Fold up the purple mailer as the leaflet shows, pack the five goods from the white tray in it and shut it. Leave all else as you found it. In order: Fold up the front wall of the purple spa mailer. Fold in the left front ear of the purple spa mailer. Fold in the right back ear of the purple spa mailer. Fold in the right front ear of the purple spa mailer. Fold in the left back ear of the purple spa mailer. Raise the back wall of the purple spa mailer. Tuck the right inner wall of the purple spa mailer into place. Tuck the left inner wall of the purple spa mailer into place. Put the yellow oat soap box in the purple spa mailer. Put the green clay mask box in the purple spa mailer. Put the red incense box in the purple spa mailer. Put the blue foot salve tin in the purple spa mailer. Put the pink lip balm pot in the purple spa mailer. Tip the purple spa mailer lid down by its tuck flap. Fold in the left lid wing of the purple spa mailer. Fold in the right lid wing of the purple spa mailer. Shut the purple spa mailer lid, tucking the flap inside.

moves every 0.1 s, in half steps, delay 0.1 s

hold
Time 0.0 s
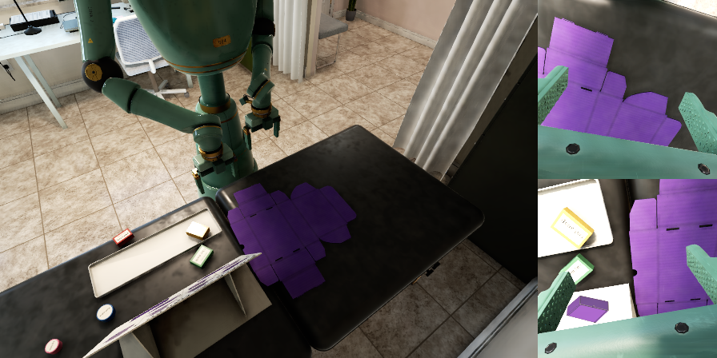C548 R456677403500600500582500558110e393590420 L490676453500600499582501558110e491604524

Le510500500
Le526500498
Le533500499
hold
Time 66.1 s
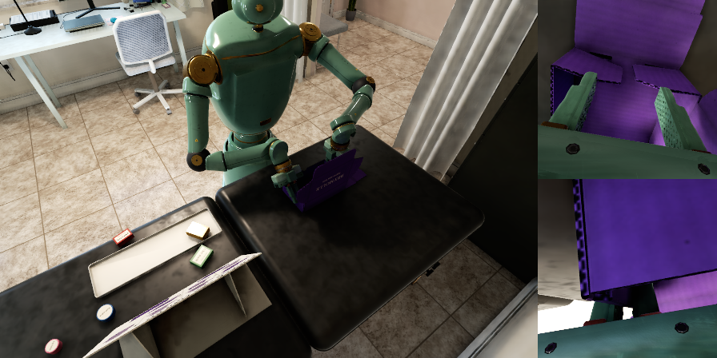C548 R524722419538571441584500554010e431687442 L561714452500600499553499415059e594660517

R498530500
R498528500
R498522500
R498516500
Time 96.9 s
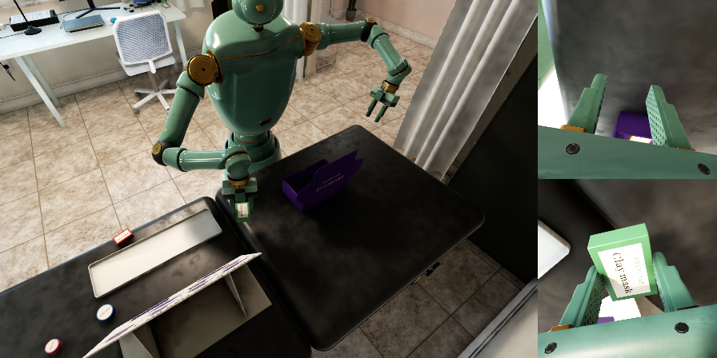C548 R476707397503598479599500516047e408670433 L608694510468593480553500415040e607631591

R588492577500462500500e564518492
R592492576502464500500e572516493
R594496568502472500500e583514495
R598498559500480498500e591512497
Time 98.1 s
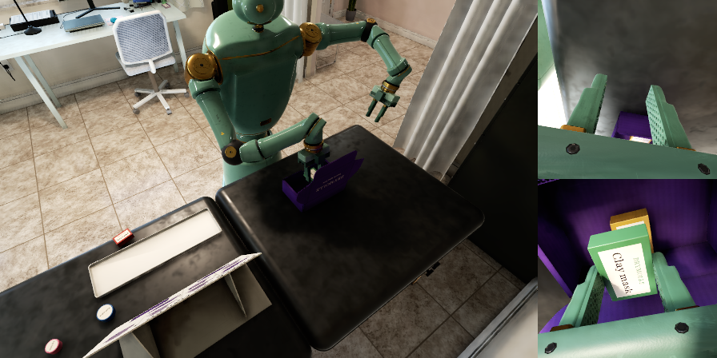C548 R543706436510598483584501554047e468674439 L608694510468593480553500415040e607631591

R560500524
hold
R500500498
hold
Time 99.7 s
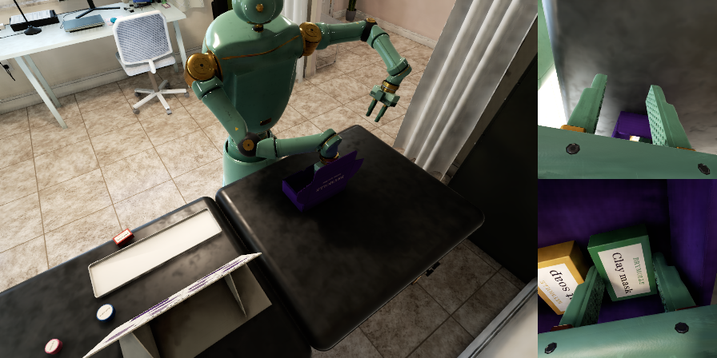C548 R557727440511598482584500554047e478676450 L608694511468593480553500415040e607631591

R498504500500500502515
R498504500500500502506
hold
hold
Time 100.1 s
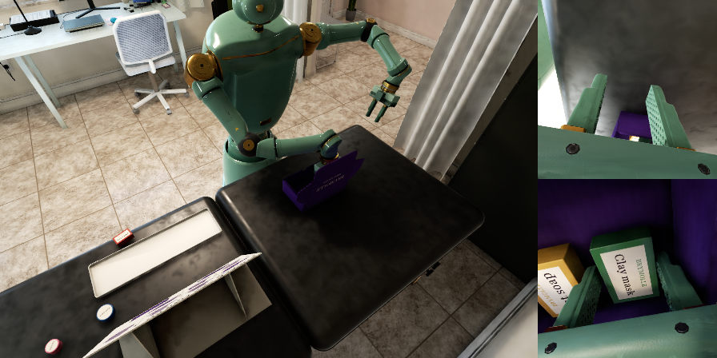C548 R557727440511598482584501554053e479676450 L608694510468593480553500415040e607631591

hold
hold
R500492500
R500452500
R498412500
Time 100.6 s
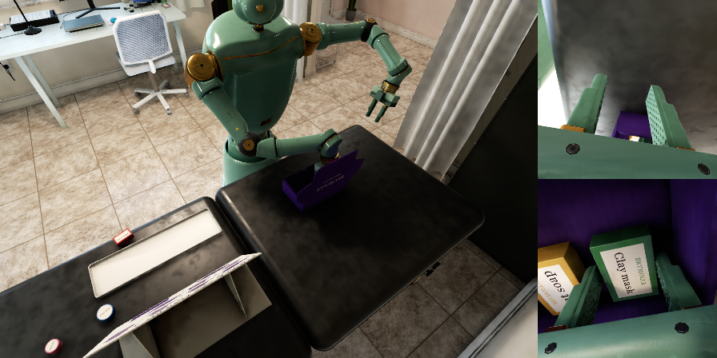C548 R557725440510598482584501554053e479676450 L608694510468593480553500415040e607631591

R487400497e499478476
R471406490e487480466
R434442477e452500459
R401478466
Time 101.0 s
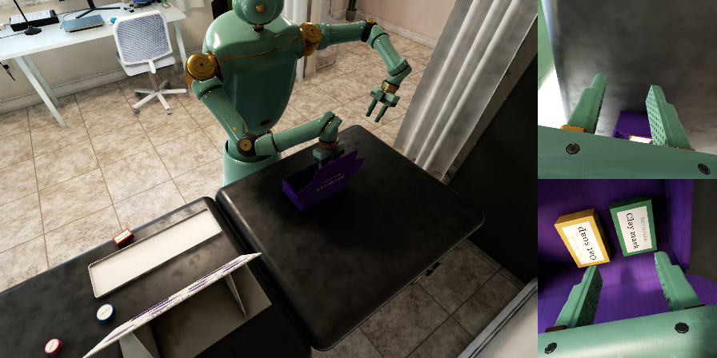C548 R552705439511598482584500554053e478672445 L608694510468593480553500415040e607631591

R385496461
R385498459
R383498460e389506467
R383498462502500502500e389504477
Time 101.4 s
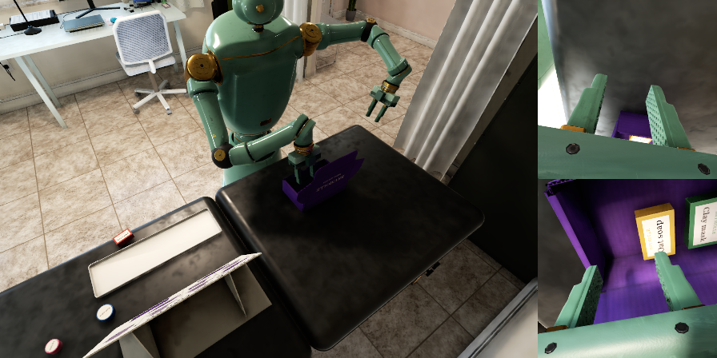C548 R528704430512598482584500554053e457675435 L608694510468593480553500415040e607631591

R381498462e386500483
R384500464e386496494
R382502466500498502500e382494505
R383504468500496502500e383492515
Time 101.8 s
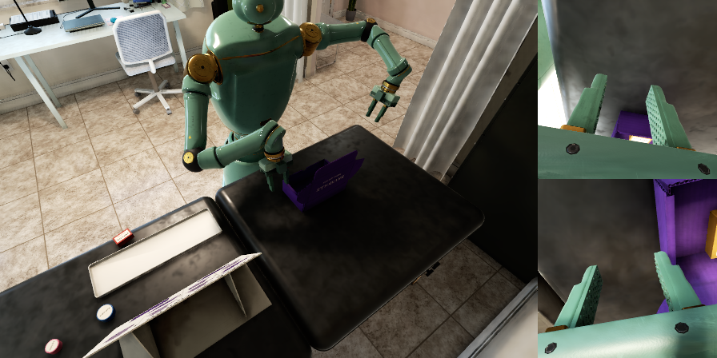C548 R503704421512598483584499554053e432676431 L608694510468593480553500415040e607631591

R381506470500496502500e383488525
R382508472500496502500e384480533
R382508474500494502500e386472541
R382508472500494502500e389462546
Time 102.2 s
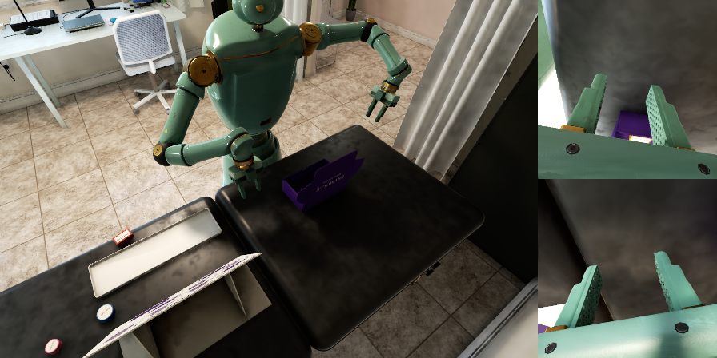C548 R477705415512598484582499557053e405674437 L608694510468593480553500415040e607631591

R384508472500494502500e396450549
R384508474498494502500e405442551
R384506474498494500500e414444557
R388506473500494500500e436466563
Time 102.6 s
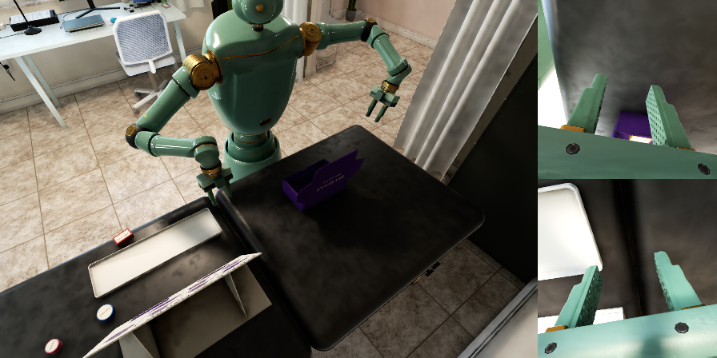C548 R451707408513598484579500561053e382663448 L608694510468593480553500415040e607631591

R385508471500494502500e457496568
R382508474500496502500e474518571
R382510474500496502500e485526565
R382510474500496502500e492524551
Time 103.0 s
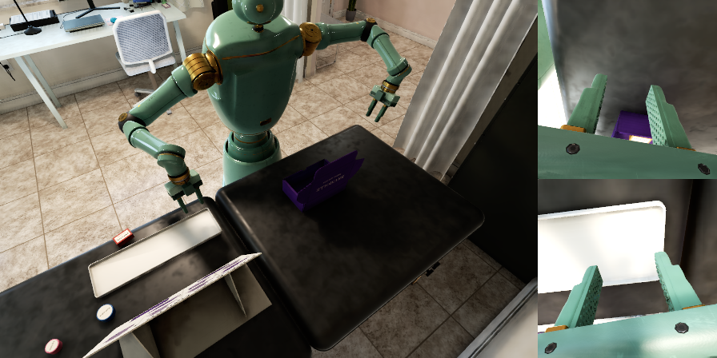C548 R425708402514598484576499565053e371661463 L608694510468593480553500415040e607631591

R384510474500496502500e497518535
R384510474500496502500e499514525
R382510476500494502500e501510514
R384510474500494502500e502504502
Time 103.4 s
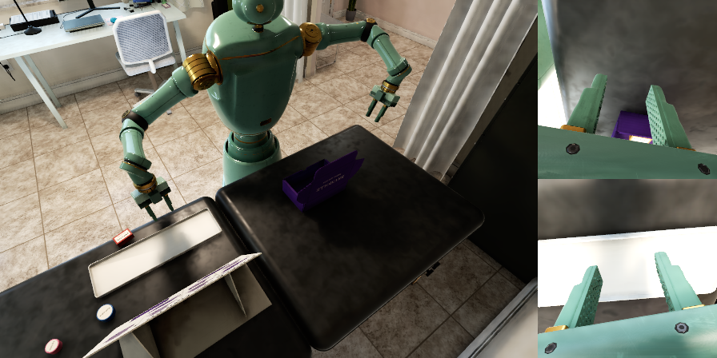C548 R399710395515598485573499568053e370665472 L608694510468593480553500415040e607631591

R384510474500496502500e504502491
R384510474500496502500
R386512475500496502500
R393510478500496502500
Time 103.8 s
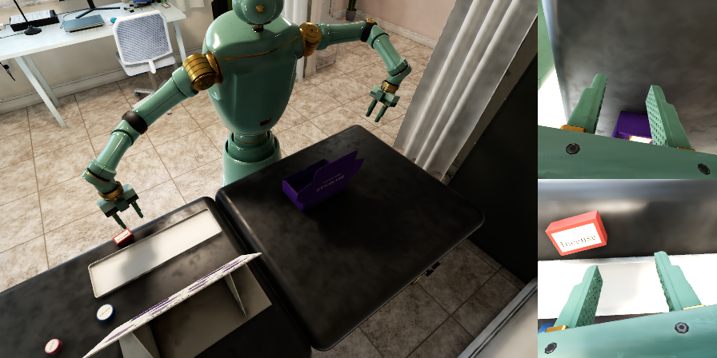C548 R373712389515598486570499571053e370664469 L608694510468593480553500415040e607631591

R436506487
R481504496
hold
R500502502
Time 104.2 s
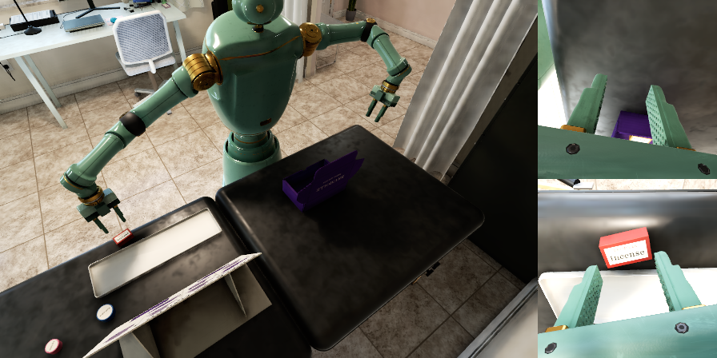C548 R362713386515598486569500572053e371662464 L608694510468593480553500415040e607631591

R500502502500500500500
hold
R500500500500500500533
hold
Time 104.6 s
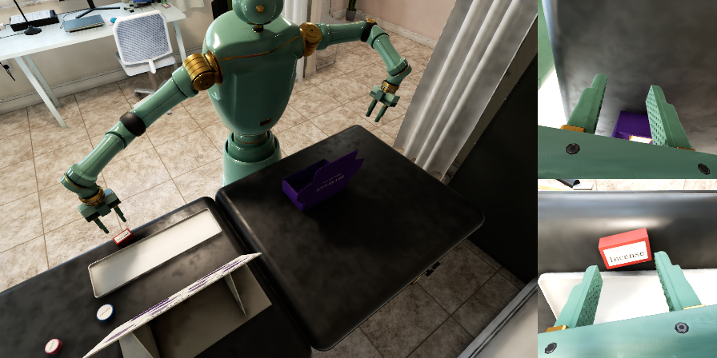C548 R362713386515598486569500572053e371662464 L608694510468593480553500415040e607631591

hold
hold
R503516495
R509546486500504500500
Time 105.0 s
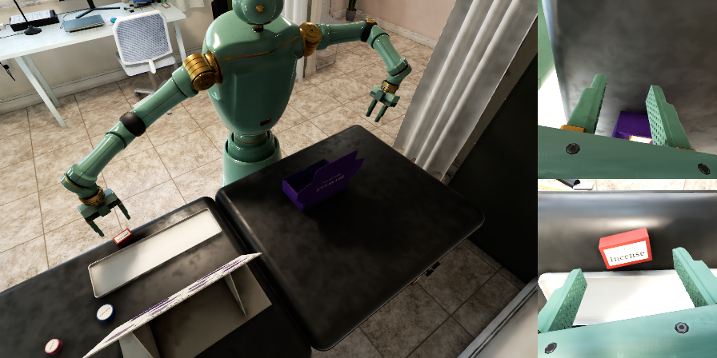C548 R362714386515598486569500572086e371662464 L608694510468593480553500415040e607631591

R511562485
R507560492
R502542498498502500500
R500518500
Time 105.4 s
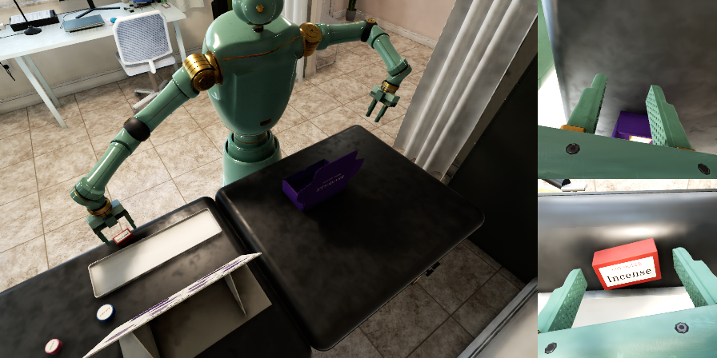C548 R364726384515598486570499571086e374666461 L608694510468593480553500415040e607631591

hold
hold
R500500500500500500466
hold
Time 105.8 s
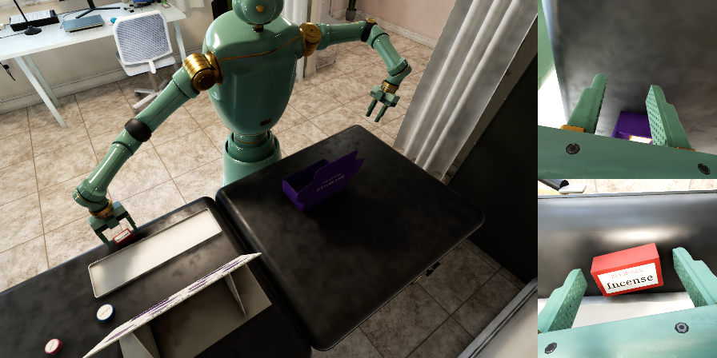C548 R364728384514598485571500570086e375667461 L608694510468593480553500415040e607631591

hold
hold
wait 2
R500484502500500500490
R500460502
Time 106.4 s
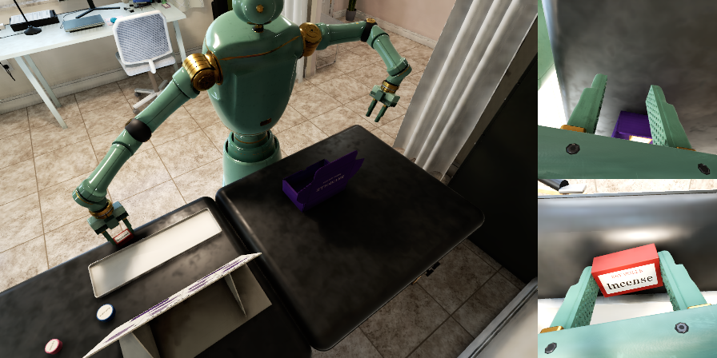C548 R364728384514598485571500570058e375667461 L608694510468593480553500415040e607631591

R498434502
R500416500
R500428500
R500466500
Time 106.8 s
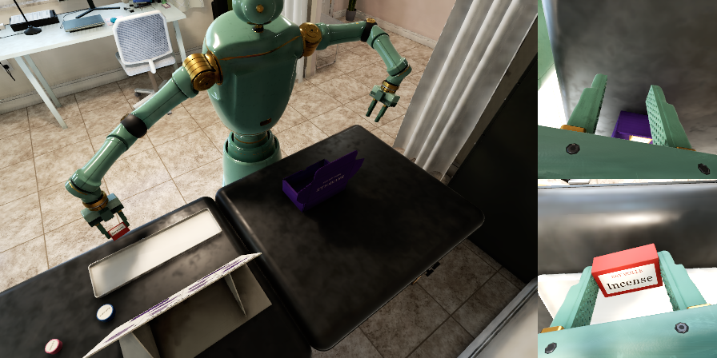C548 R364714384514598485571501570058e371662463 L608694510468593480553500415040e607631591

hold
hold
R550496514500502498500e501518522
R602494527500504500500e500528539
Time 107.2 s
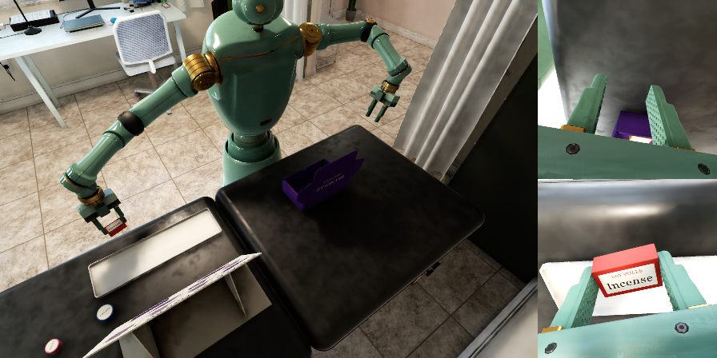C548 R364710384514598486571500570058e370660462 L608694510468593480553500415040e607631591

R618494534500504500500
R620496534502504498500
R620498534502506498500
R622496535502506498500
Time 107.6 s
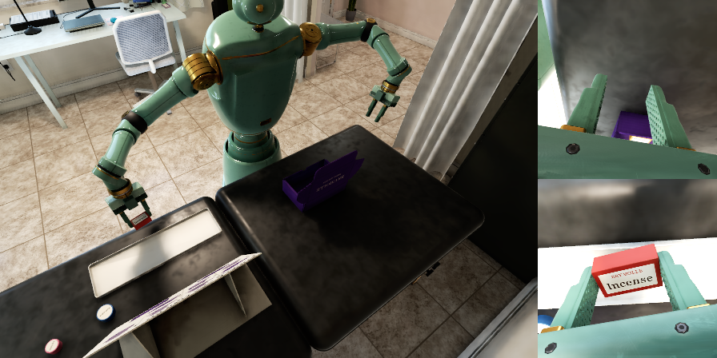C548 R388709390513598484573501568058e370664470 L608694510468593480553500415040e607631591

R622494535500504498500e500496492
R618494534500504498500e504492479
R619494532501504496500e505484464
R619494532502504498500e510478449
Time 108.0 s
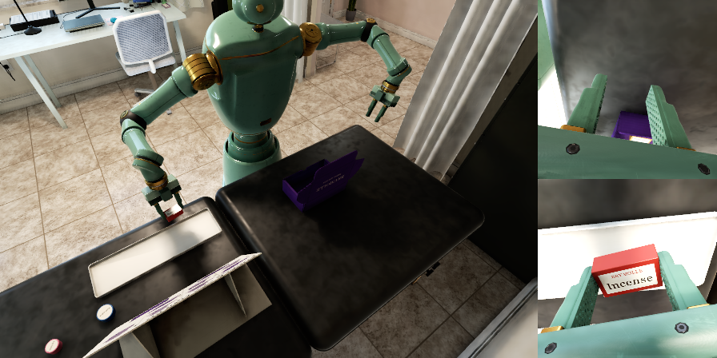C548 R414708398512598484576501565058e370662468 L608694510468593480553500415040e607631591

R622494533500506498500
R620494534500506498500e525468425
R615494533502506498500e547508431
R617494532501506496500e569548442
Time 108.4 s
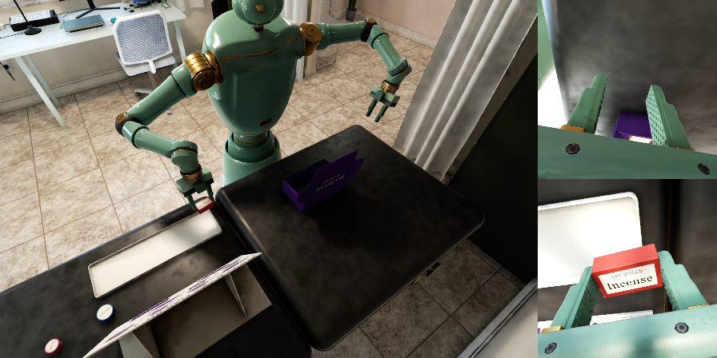C548 R441707405511598483579501561058e373656453 L608694510469593480553500415040e607631591

R622494533499504496500e589566446
R619492532500504498500e601562448
R619492532500504500500e610552452
R622492533500504500500e617542456
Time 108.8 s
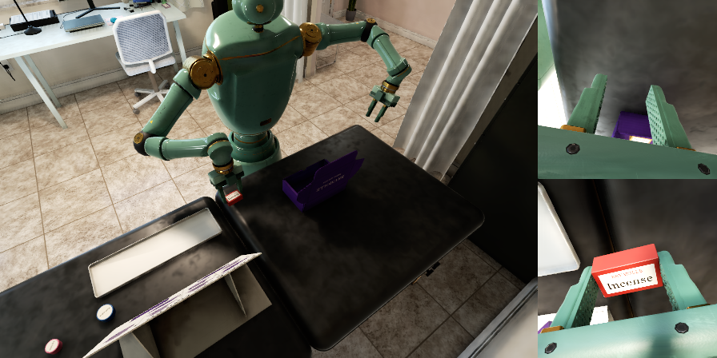C548 R466706413512598483582500558058e392668441 L608694510468593480553500415040e607631591

R620494536500506498500e617530463
R617494538e616522469
R614496543500504498500e614514480
R609498550e612508490
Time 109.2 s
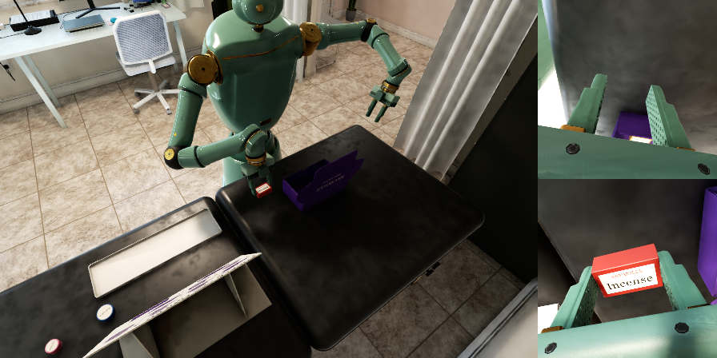C548 R493705421511598483584501555058e419675433 L608694510468593480553500415040e607631591

R607498559e611506501
R606502563e610506509
R604502566e608502518
R602502566e605494521
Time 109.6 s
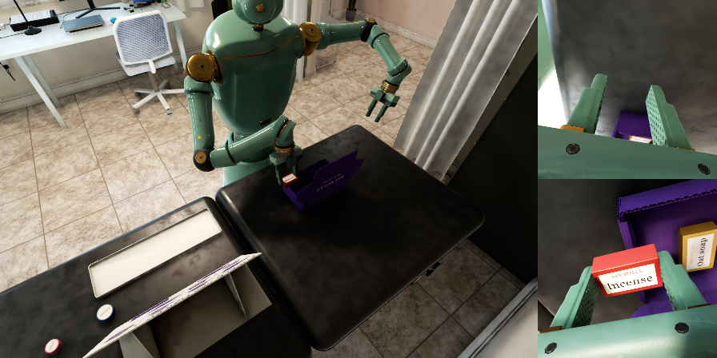C548 R517705433511598482584501554058e444676432 L608694510468593480553500415040e607631591

R602502566e603492531
R595504561e593496542
R557502539
R517500515
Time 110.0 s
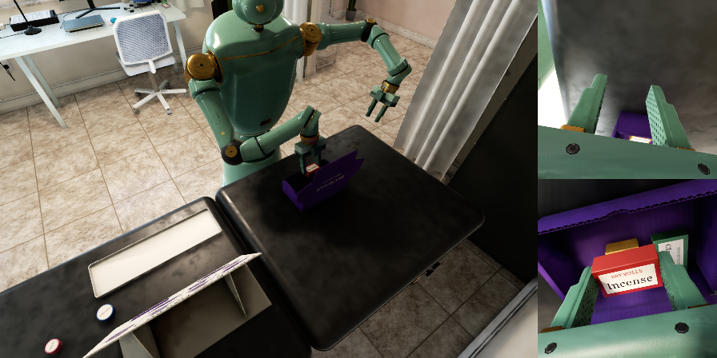C548 R540706447510598482584501554058e467674439 L608694510468593480553500415040e607631591

hold
hold
hold
hold
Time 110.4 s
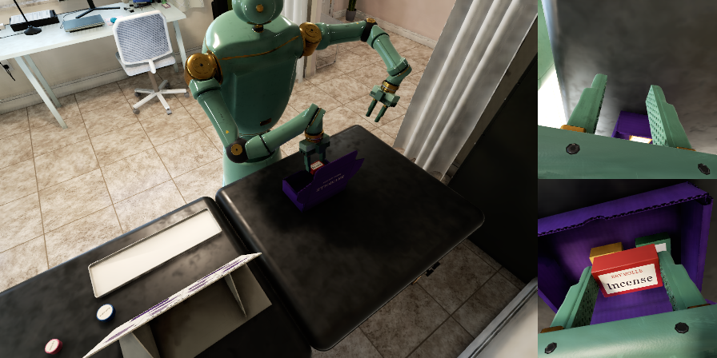C548 R542706449511598482584500554058e469674440 L608694510468593480553500415040e607631591

R505526503
R511552506
R511564506
R505566503
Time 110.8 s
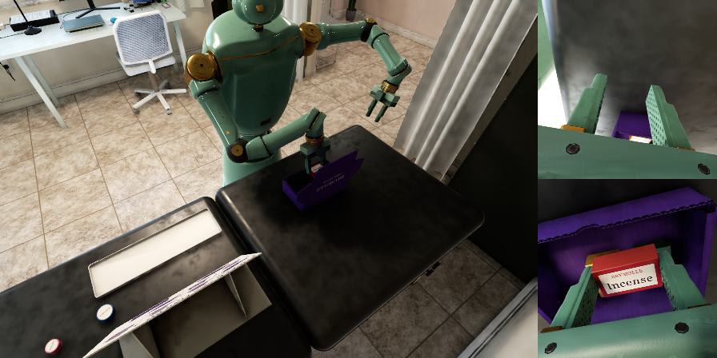C548 R543712450511598483584500554058e469677443 L608694510468593480553500415040e607631591

R502556498
R501540494
R501530496
R502522498
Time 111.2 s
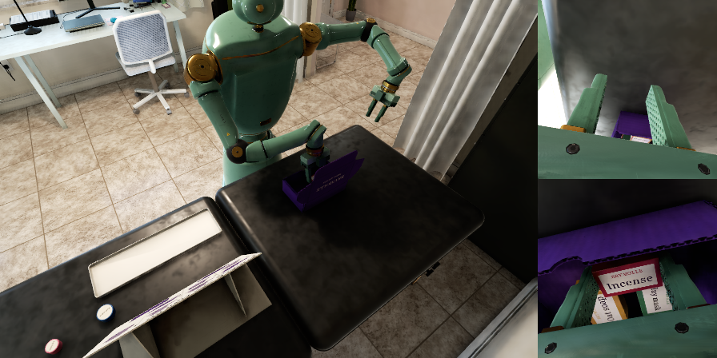C548 R544724449511598483584500554058e468682447 L608694510468593480553500415040e607631591

hold
R500504500
hold
hold
R500504500500500500514
